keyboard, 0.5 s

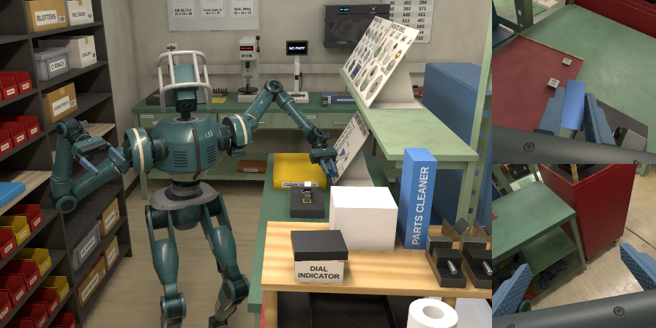R -469 542 1451, 73 52 -44, -51 -1 -86, 110. L 338 725 1812, 21 49 -85, -97 0 -24, 24. Base. Camera 887, -1 35 94, 100 2 0

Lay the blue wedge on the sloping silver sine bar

L> x24 B -11 4 1.5
